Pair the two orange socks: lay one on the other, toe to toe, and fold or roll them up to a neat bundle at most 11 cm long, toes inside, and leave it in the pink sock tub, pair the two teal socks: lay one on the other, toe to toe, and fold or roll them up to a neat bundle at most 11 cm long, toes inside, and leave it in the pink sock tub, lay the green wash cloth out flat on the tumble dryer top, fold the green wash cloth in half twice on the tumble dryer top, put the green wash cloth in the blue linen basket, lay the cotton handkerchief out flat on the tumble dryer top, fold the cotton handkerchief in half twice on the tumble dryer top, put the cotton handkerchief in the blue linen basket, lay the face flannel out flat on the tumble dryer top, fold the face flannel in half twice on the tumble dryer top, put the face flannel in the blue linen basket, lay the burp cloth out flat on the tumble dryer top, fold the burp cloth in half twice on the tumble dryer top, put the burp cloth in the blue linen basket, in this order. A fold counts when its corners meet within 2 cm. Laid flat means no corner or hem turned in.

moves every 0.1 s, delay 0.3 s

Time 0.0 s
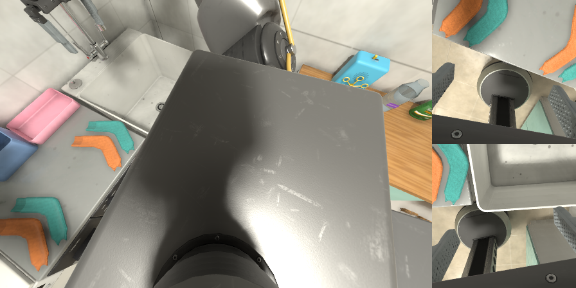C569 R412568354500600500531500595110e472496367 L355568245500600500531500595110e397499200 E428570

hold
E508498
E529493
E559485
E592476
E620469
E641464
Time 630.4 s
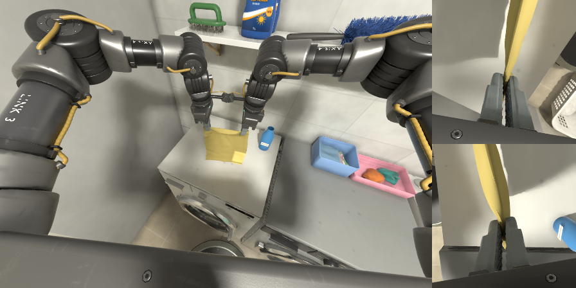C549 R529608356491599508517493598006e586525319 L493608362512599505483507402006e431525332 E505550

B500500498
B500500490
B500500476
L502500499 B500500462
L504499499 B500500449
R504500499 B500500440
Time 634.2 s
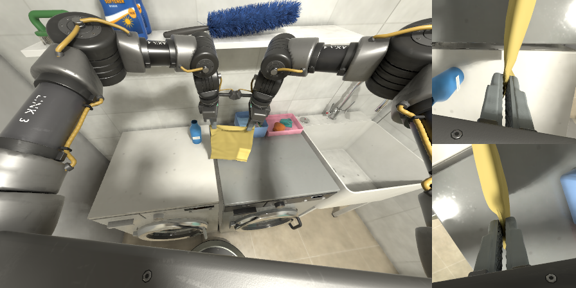C549 R537608364490599508507493599006e589525319 L500608366511599507492507401006e440526333 E505550

R520504521502494500500 L521504513502495500500
R520507521502496500500 L521506514502496500500
R519510520503497500500 L519509515503496500500
R517513518503497500500 L517513514504496500500
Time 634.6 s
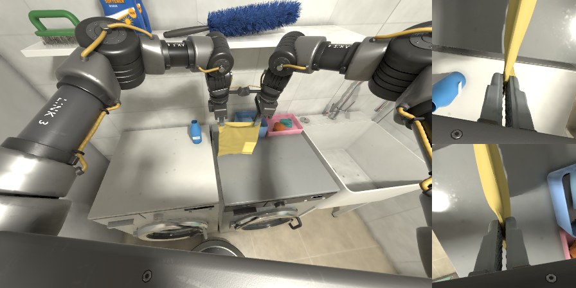C549 R545608372489599508496491600006e590526319 L509608371510599509504509400006e451528332 E505550

R513518512505497500500 L513518508505496501500
R508522504507497500500 L508521502507497501500
R504523494508498500500e525510494 L505524493508498501500
R503522487508499501500 L502523487508499500500
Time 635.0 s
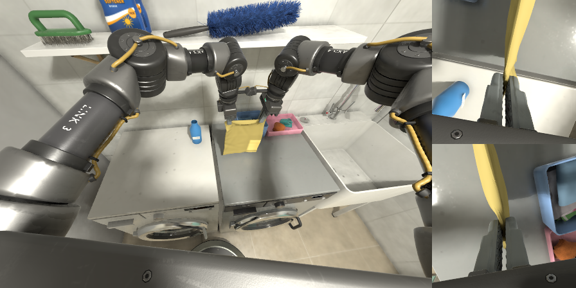C549 R553612381488599511491488599006e590530320 L517612377509599513509512401006e463532331 E505550

R502521482507500502500 L501522483507500500500
R502521481506500502500 L502520482506501499500e493507503
R502521481505500502496 L502520480505501499500
R502521480504499502500 L502520480504500499500
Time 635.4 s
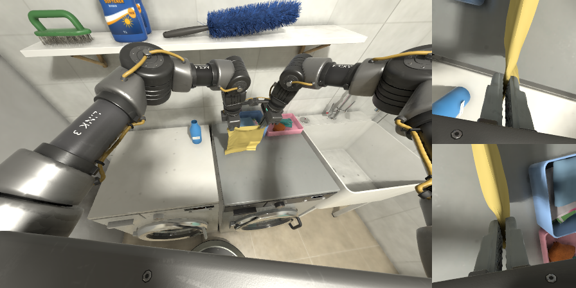C550 R556622380487597521488478597006e599535318 L519622375507597524512523403006e462538332 E505550

R502519479503499502500 L502520480503500499500
R503519479503500502508 L502520479503500499500
R502519479503500502497 L502520478504501500500
R502520479503499501500e513511493 L503519479504501500500
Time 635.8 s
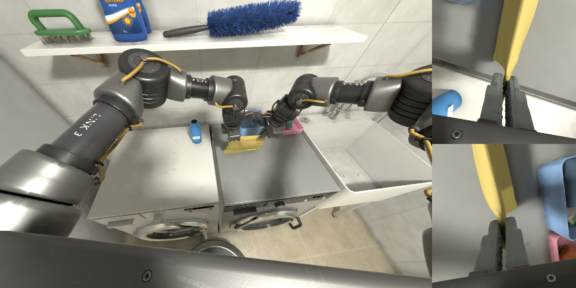C549 R557630372484595528488470595006e610540314 L520630367508595531512530405006e460541333 E505550

R503520479503499501497 L503520479503500499500
R503519480503500502500 L503519480503500499500
R503520479503500502500 L502520479503501499500
R503520478503499501500 L502519479503501500500
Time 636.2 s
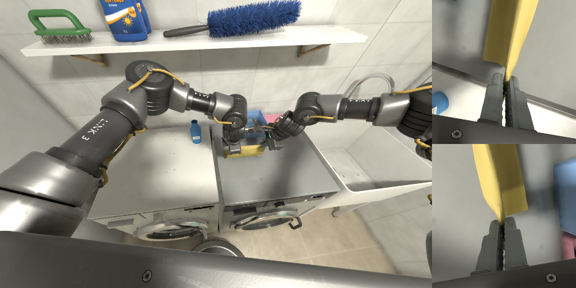C549 R558639363482593532488466593004e617546311 L522639358509593536511535407006e461547333 E505550

R502519478503499501508 L502519478503500500500
R502519479503500501500 L503519478503500499500
R503519479503500502500 L502519478503501499500e511515495
R503518478502499502500 L502518479503501500500e514513494
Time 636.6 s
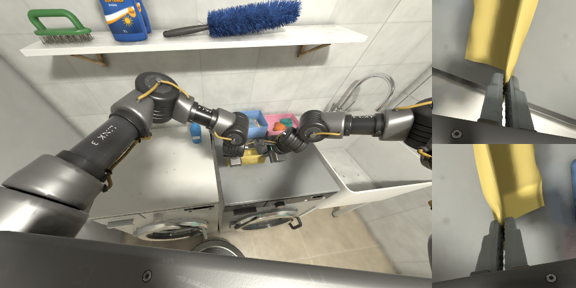C549 R559647354480591536488462592004e622552307 L523647350511591540511539408006e463553332 E505550

R503517478502499501500 L503517478503500500500e514515494
R503518477502500501500 L502518477502500500500e514516493
R502518477503500501500 L503518477502500499500
R502517477 L502517477502500499500
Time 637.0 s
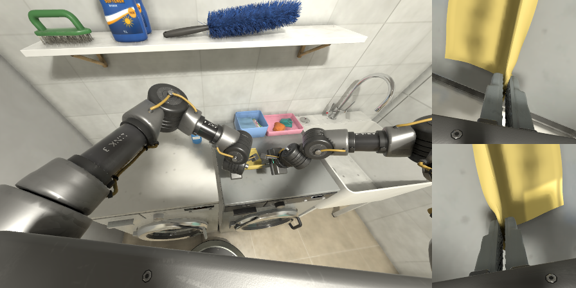C549 R560655345477589539489458590005e628560302 L524655341512589544511542410006e468560331 E505550

R503516476502499501500 L502516477503500500500
R503516477502499501500e510517484 L503516477
R503515478e508514487 L503514478
R502512481e506512489 L502512481
